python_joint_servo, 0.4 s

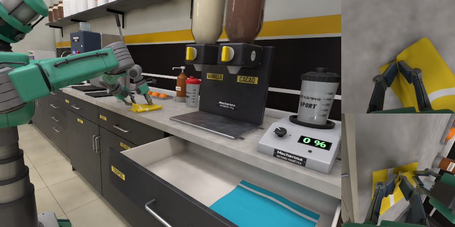R joints 107 -2 67 84 -122 -65 7, 626 74 934, 74 6 -67, 67 5 74, 3. L joints 101 6 72 53 -86 -60 33, 742 62 927, 44 -13 -89, -27 -96 0, 3. Torso joints 245. Base. Camera 21 -979 1188, 63 74 -25, 77 -64 4
right.servo_j([1.869, -0.035, 1.166, 1.474, -2.129, -1.129, 0.114])
right.gripper.move(0.003)
left.servo_j([1.755, 0.113, 1.259, 0.932, -1.506, -1.040, 0.582])
left.gripper.move(0.003)
torso.move(0.245)
base.move(0.000, 0.000, 0.000)

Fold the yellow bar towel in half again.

right.servo_j([1.870, -0.032, 1.165, 1.475, -2.129, -1.127, 0.113])
right.gripper.move(0.000)
left.servo_j([1.753, 0.105, 1.260, 0.917, -1.503, -1.041, 0.575])
left.gripper.move(0.000)
